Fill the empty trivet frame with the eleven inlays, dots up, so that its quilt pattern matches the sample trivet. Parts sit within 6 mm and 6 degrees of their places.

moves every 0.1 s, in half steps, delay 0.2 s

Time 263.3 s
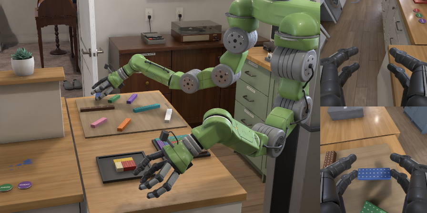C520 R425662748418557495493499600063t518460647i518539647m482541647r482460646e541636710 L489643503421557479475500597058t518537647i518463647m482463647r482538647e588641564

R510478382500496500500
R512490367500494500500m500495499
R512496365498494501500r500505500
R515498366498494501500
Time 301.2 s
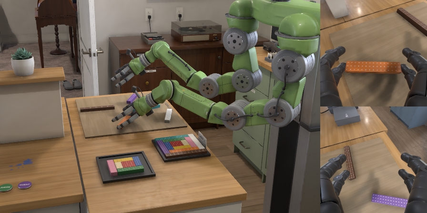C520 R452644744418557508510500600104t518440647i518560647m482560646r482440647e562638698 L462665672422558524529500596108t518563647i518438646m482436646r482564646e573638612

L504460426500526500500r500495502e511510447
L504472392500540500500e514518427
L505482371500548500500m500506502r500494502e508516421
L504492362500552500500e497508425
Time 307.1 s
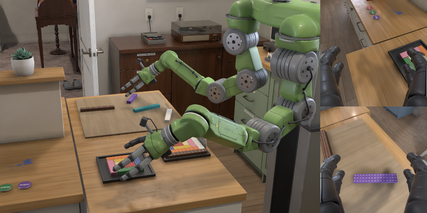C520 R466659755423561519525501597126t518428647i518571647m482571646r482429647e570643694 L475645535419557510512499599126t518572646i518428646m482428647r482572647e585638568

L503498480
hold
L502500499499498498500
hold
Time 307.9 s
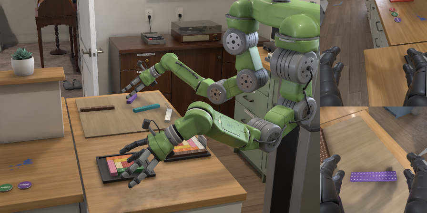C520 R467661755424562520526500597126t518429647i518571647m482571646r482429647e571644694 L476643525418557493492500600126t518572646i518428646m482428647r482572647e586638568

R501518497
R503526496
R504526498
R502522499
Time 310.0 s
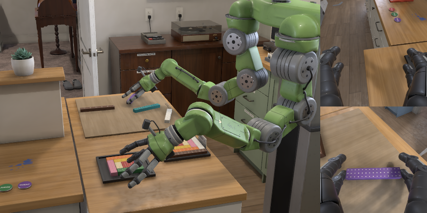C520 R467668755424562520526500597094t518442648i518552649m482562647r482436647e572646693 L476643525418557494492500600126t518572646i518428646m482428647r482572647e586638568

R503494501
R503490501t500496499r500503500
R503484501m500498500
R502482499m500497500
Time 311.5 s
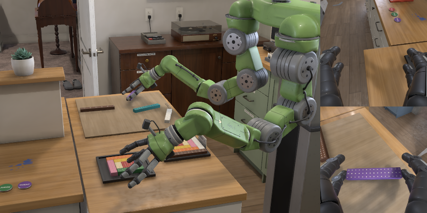C520 R467663755424562520526500597108t518438646i518562647m482564646r482436646e571644693 L476643525418557494492500600126t518572646i518428646m482428647r482572647e586638568

R424480407500488500500
R428492389500488500500m500493501r500506502
R437496380501488502500r500507502
R447496374501488502500
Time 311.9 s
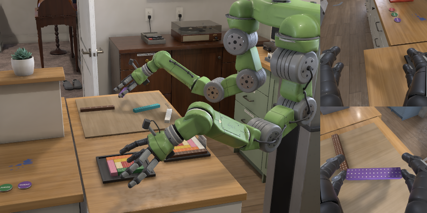C520 R455657742423562515519500598108t518438646i518562647m482563646r482437646e566641694 L476643525418557494492500600126t518572646i518428646m482428647r482572647e586638568

R455498372498488501500
R463496370498490501500
R471498368500490500500m500493502r500508501
R481498365500490500500
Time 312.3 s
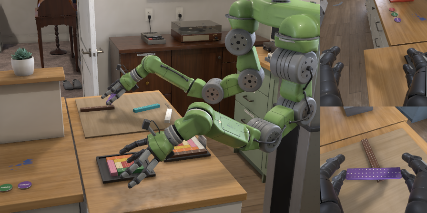C520 R443656717422562509512500599108t518438646i518562647m482563646r482436647e562641688 L476643525418557493492500600126t518572646i518428646m482428647r482572647e586638568

R487498364500490500500m500492502
R495498362498490501500r500508501
R503498363498490501500
R510498364498492501500
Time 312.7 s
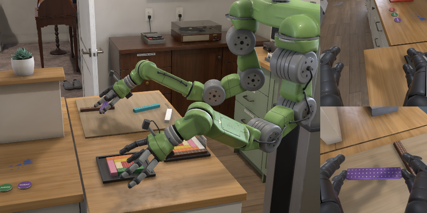C520 R438656689421562504505500600108t518438646i518562647m482564646r482437646e561641682 L476643525418557493492500600126t518572646i518428646m482428647r482572647e586638568

R517498365500492500500m500491502r500508502
R526498364500492500500
R532498368500490500500m500490502r500509502
R540498370498490501500
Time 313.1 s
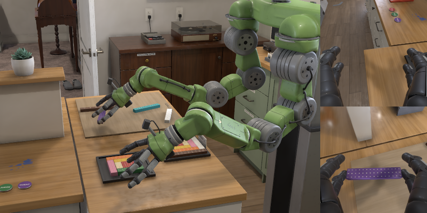C520 R440656661421561500500500600108t518438646i518562647m482563646r482437646e561640676 L476643524418557494492500600126t518572646i518428646m482428647r482572647e586638568

R546498372498490501500
R554498375499490498500
R560498378499490498500m500490501
R567498383500490500500r500510501
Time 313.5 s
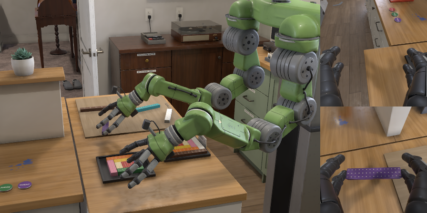C520 R447656634421561495494500600108t518438646i518562647m482563647r482437647e563640670 L476643524418557494492500600126t518572646i518428646m482428647r482572647e586638568

R576498386500488500500
R585498395500486500500
R593498402497486499500r500511502
R593506415497486499500
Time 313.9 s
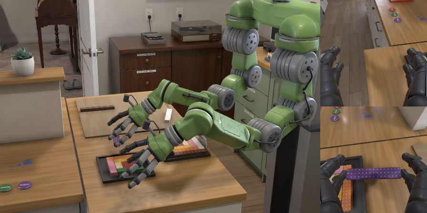C520 R461656609422561490487499599108t518438646i518562647m482563646r482437646e566640664 L476643524418557494492500600126t518572646i518428646m482428647r482572647e586638568

R589516433500488500500
R572530456500490500500m500489502
R544534477499492498500
R519528492
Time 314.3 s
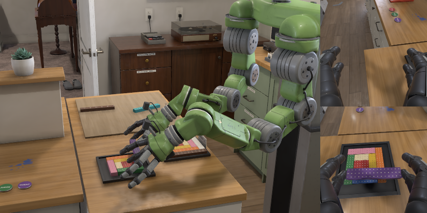C520 R479657591423561483478500598108t518438646i518562647m482563646r482437646e571641661 L476643524418557494492500600126t518572646i518428646m482428647r482572647e586638568

R507514501r500512502
R502504504500500500500
hold
Rm500488502
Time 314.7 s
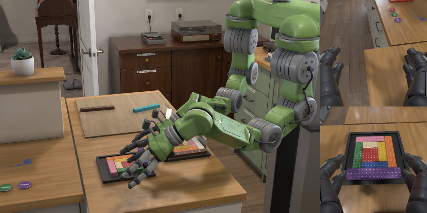C520 R485663587424562480475500597108t518438646i518562647m482563646r482437646e574642663 L476643524418557494492500600126t518572646i518428646m482428647r482572647e586638568

Rr500512502
hold
R500498504
Rr500513502
hold
R502498504m500487502
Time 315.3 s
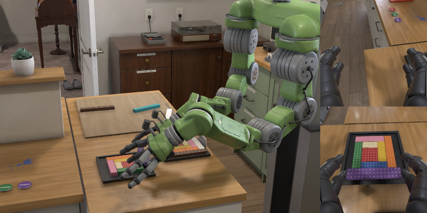C520 R485663588424562480475500597108t518438646i518562647m482563646r482437646e574642663 L476643524418557494492500600126t518572646i518428646m482428647r482572647e586638568

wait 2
R502502504
R502508504
R502512504
R501512502r500514502
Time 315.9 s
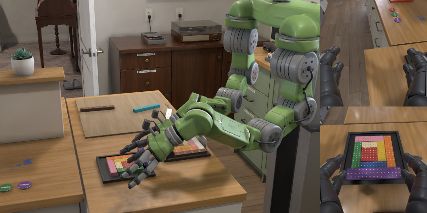C520 R485663588424562480475500597108t518438646i518562647m482563646r482437646e574642663 L476643524418557494492500600126t518572646i518428646m482428647r482572647e586638568

R500508500m500486502
R500504500
R498502501
R498502501
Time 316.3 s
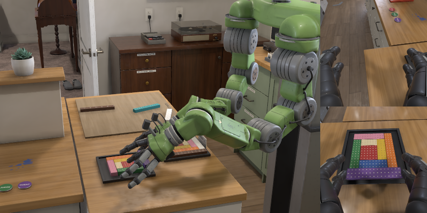C520 R485666588424562480475500597108t518438646i518562647m482563646r482437646e574643663 L476643524418557494492500600126t518572646i518428646m482428647r482572647e586638568

R499504503
R501506502
R502506504m500485502
R501504502
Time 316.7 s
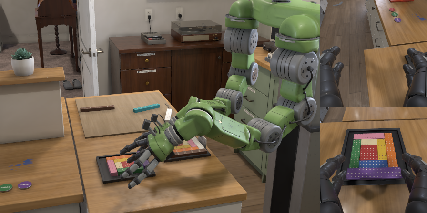C520 R484667588424562480475500597108t518438646i518562647m482563646r482437646e574643663 L476643524418557494492500600126t518572646i518428646m482428647r482572647e586638568

R504506503
R504506503r500515502
R504504503
Rt500497500i500503500m500488503r500512503
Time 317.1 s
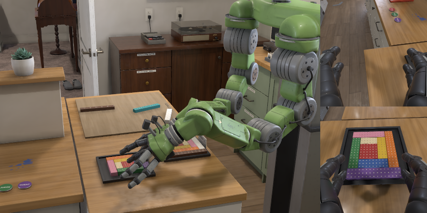C520 R485668588424562480475500597108t518438646i518562647m482563646r482437646e574644663 L476643524418557494492500600126t518572646i518428646m482428647r482572647e586638568

Rt500492500i500509500m500494504r500505504
Rt500491500i500509500m500497504r500503504
Rm500498503r500501503
Rt500498500m500500502r500500502e495508496
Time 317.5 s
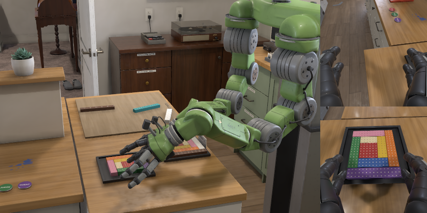C520 R485668588424562480475500597120t518432646i518568647m482563648r482436648e574644664 L476643524418557494492500600126t518572646i518428646m482428647r482572647e586638568

Rm500501501r500499501
Rm500502500r500498500
Rm500504498r500496498
Rm500505497r500495497
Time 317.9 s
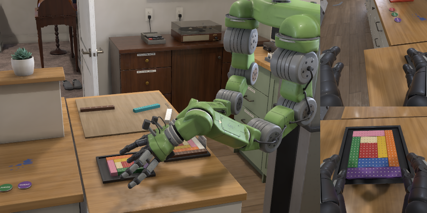C520 R485669588424562480475500597126t518428646i518572647m482565650r482435650e574644663 L476643524418557494492500600126t518572646i518428646m482428647r482572647e586638568

Rm500505497r500495497
hold
hold
R502480504m500501500
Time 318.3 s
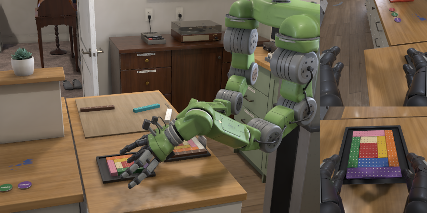C520 R485669588424562480475500597126t518428646i518572647m482570647r482430647e574644663 L476643524418557494492500600126t518572646i518428646m482428647r482572647e586638568

R497458506500502500500
R475436517500506500500
R450430533500510500500 L501498506
R424446562501514502500 L500500521500504500500
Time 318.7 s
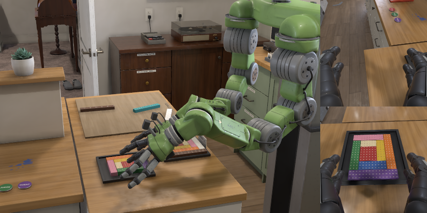C520 R484663588424562481476500597126t518428646i518572647m482572647r482428647e574644663 L476643524418557494492500600126t518572646i518428646m482428647r482572647e586638568

R410468586501518502500 L497502542500508500500t500502500i500498500m500498500r500502500
R408484605499518503500 L493502573500512500500
R416486614499516503500 L490504600498516501500t500502500i500498500m500498500r500502500
R426490622499514503500 L487504622499520503500t500503499i500497499m500497499r500503499
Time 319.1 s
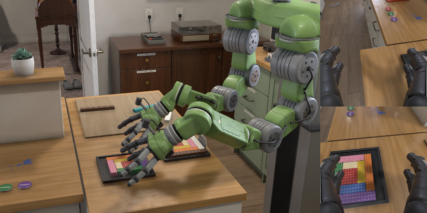C520 R468654602422561489486500599126t518428646i518572647m482572647r482428647e568640661 L476644530418557496496500600126t518573646i518427646m482427647r482573647e586639569

R435490625499512503500 L488506633501522502500t500502499i500498499m500498499r500502499
R441492628501512502500 L490508636501524502500t500504498i500496498m500496498r500504498
R446492630501512502500 L491508638500524500500t500501499i500499499m500498499r500502499
R453492633501512502500 L493508637501524502500t500505497i500495497m500495497r500505497
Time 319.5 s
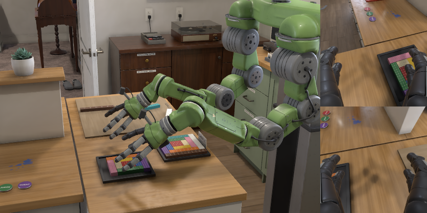C520 R452652626420560496495500600126t518428646i518572647m482572647r482428647e564640667 L473645555418557507509500600126t518576646i518424646m482424646r482576646e589640576

R461494636501510502500 L494506639501522502500t500501500i500499500m500499500r500501500
R469494638501510502500 L497508640503522501500t500505497i500495497m500495497r500505497
R475494637500510500500 L497506637503522501500t500503498
R482494638500510500500 L501508635501522502500
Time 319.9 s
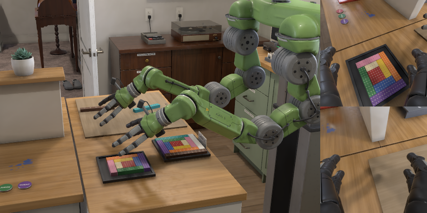C520 R442651654420560502502500600126t518428646i518572647m482572647r482428647e562640673 L471647583420556520524501597126t518579644i518421644m482421644r482579644e591642582

R488494640501510502500 L504506636501522502500
R497494640501510502500 L506506637501522502500
R503494639501510502500 L508506636503522501500
R510494639501508502500 L510508635502522499500
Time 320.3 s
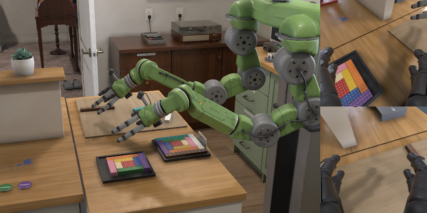C520 R438650683420560507508500600126t518428646i518572647m482572647r482428647e561640679 L471648612423555532538501592126t518583641i518418642m482417642r482583642e591642586

R517494640501508502500 L513506636500522500500
R523492639501510502500 L515506637501522502500
R531492637500512500500 L517508636503522501500
R538492633500510500500 L519506635503522501500
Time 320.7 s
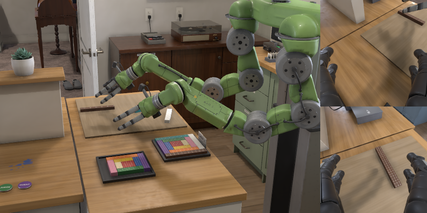C520 R440649711420559511514500599126t518428646i518572647m482572647r482428647e561639686 L472650640429556543552501586126t518583641i518418641m482417642r482583642e587641591

R545492632501510502500 L521506634501522502500
R550492630503512501500 L522506633501524502500
R558490628503514501500 L524508632503524501500
R565490624500514500500 L524506632503524501500
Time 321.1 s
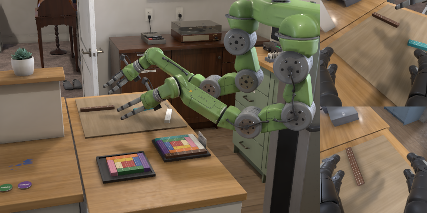C520 R448648739421559516521501598126t518428646i518572647m482572647r482428647e561638693 L476652669435555553564501577126t518583641i518418641m482417642r482583642e583640599

R571490618500514500500 L526506631503524501500
R580488614501514502500 L529506632503524501500
R585490607501516502500 L529510629503524501500
R590488593501518502500 L526514618501522502500
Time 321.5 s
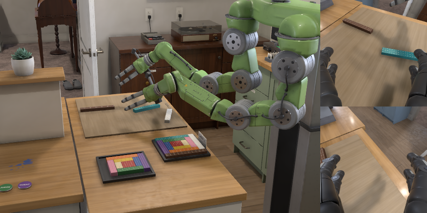C520 R461647765422558524530500596126t518428646i518572647m482572647r482428647e563637701 L481654697445554564576500565126t518583641i518418641m482417642r482583642e577637610

R585488575503518501500 L524518601501520502500
R566490549502514499500 L517522568503514501500
R548492527500510500500 L510524536503508501500
R526494511 L503518510
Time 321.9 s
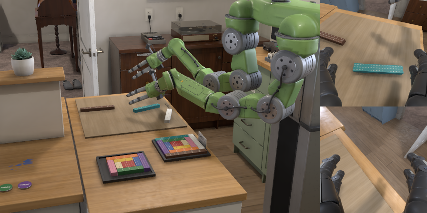C520 R478645784425557533540500592126t518428646i518572647m482572647r482428647e567637705 L486657720455554571584501554126t518583641i518418641m482417642r482583642e571632621

Re499514503 Le497508504
L501498497
R501498497 L502498499500500500500
L502500499
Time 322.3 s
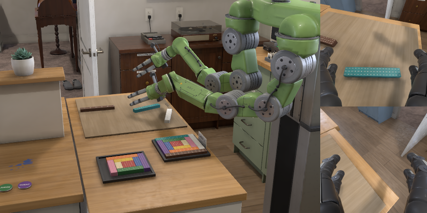C520 R482644786426557535543501590126t518428646i518572647m482572647r482428647e569637705 L487660723456553573585500552126t518583641i518418641m482417642r482583642e570632624

L501508497
L500518496
L500526496
L502528495
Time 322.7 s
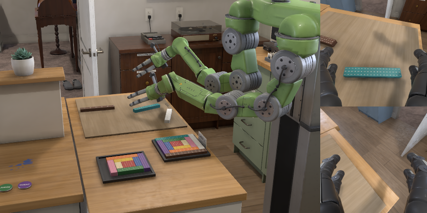C520 R482644786426557535543501590126t518428646i518572647m482572647r482428647e569637705 L487662723456553572586500552126t518583641i518418641m482417642r482583642e570633624

L503524496
L504518498
L502508499
L502500499
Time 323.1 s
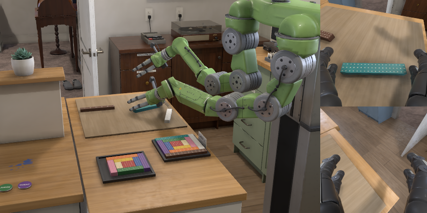C520 R482644786426557535543501590126t518428646i518572647m482572647r482428647e569637705 L486667723456553572586500552126t518583641i518418641m482417642r482583642e570635624

hold
Lt500495503i500502501m500504502r500496502
Lt500490505i500507504m500510505r500491505
Lt500487505i500511505m500513505r500488505
Li500510504m500512503r500488503
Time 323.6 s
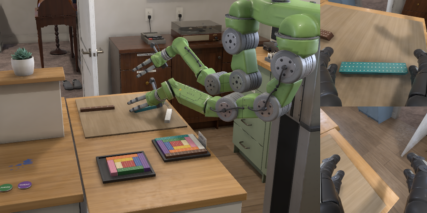C520 R482644786426557535543501590126t518428646i518572647m482572647r482428647e569637705 L486668723456553572586500552126t518582642i518418642m482418642r482582642e570635624

Li500509502m500498499r500501499
Lt500498500i500507501r500503499
Lt500498500
Lt500506499i500504501m500512504r500487504
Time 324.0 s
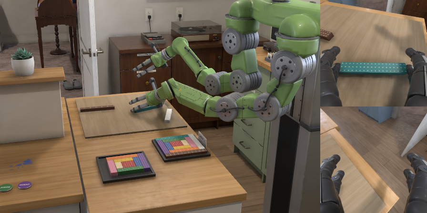C520 R482644786426557535543501590126t518428646i518572647m482572647r482428647e569637705 L486668723456553572586500552123t518569647i518429646m482424644r482576644e570635624

Lt500499501i500513503m500523506r500476506
Lt500490504i500524504m500533507r500466507
Lt500483504i500529502m500538506r500462506
Li500521501
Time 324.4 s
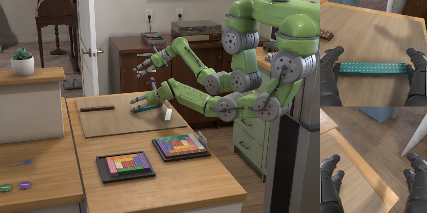C520 R482644786426557535543501590126t518428646i518572647m482572647r482428647e569637705 L486668723456553572586500552118t518571647i518437648m482425645r482574645e570635624

hold
Lt500516495i500472496m500508501r500493501
Lt500512496m500509502r500491502
Lm500510502r500490502
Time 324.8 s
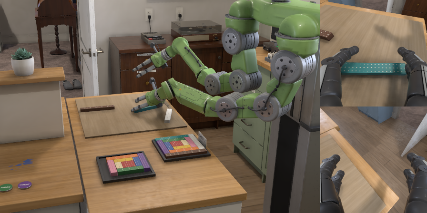C520 R482644786426557535543501590126t518428646i518572647m482572647r482428647e569637705 L486668723456553572586500552074t518554651i518464650m482427645r482573645e570635624

Lm500512503r500488503
L502494499m500514503r500487503
L502490499m500515504r500485504
L502482499m500517504r500483504
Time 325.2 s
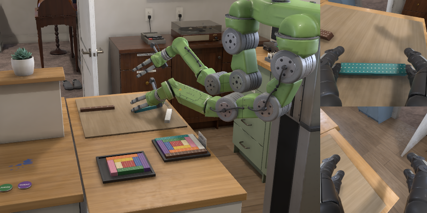C520 R482644786426557535543501590126t518428646i518572647m482572647r482428647e569637705 L486668723456553572586500552115t518566647i518435647m482426644r482574644e570635624

L504480498m500518505r500482505
Lm500520505r500480505
Lm500521505r500478505
Lm500523505r500477505
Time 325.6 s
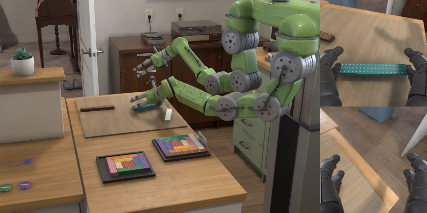C520 R482644786426557535543501590126t518428646i518572647m482572647r482428647e569637705 L486666723456553573585500552116t518566647i518434646m482426644r482574644e570634624

Lm500525506r500475506
L501494497m500526506r500473506
L503478496m500528506r500472506
L502460490500502500500m500530506r500470506
L500454457500504500500m500531506r500469506
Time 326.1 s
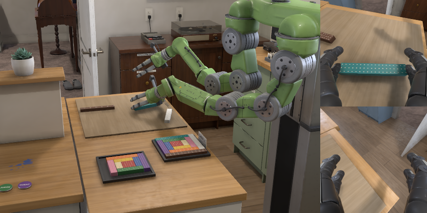C520 R482644786426557535543501590126t518428646i518572647m482572647r482428647e569637705 L486665723456553572586500552116t518566647i518434646m482426644r482574644e570634624

L497458416500504500500m500533506r500467506
L494472381500506500500m500534506r500466506
L492484364500508500500m500536506r500464506
L491494358500508500500m500537506r500463506
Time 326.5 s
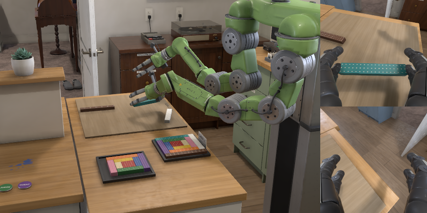C520 R482644786426557535543501590126t518428646i518572647m482572647r482428647e569637705 L486656712457553573587500550116t518566647i518434646m482426644r482574644e571635619

L491496358500508500500m500539506r500461506
L490500361500508500500m500540506r500460506
L491500358499510498500m500541506r500458506
L491500358499510498500m500543506r500457506
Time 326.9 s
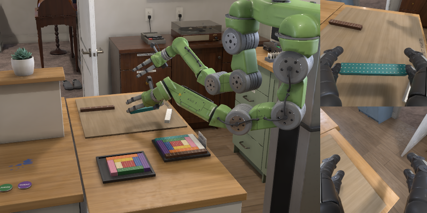C520 R482644786426557535543501590126t518428646i518572647m482572647r482428647e569637705 L484655683461553575589500546116t518566647i518434646m482427644r482574644e575639604

L490498356500508500500m500544505r500455505
L490498356500508500500m500546505r500454505
L491500358500508500500m500547505r500452505
L491500358500508500500m500548504r500451504
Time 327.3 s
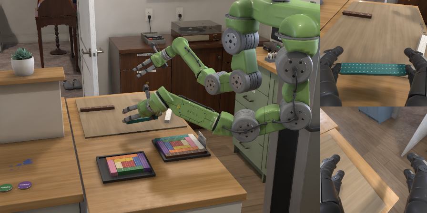C520 R482644786426557535543501590126t518428646i518572647m482572647r482428647e569637705 L482655655466553578591500540116t518566647i518434646m482427644r482574644e577641593

L491500358500508500500m500550504
L490498356499508498500r500450504
L491498358499508498500
L492498355500508500500
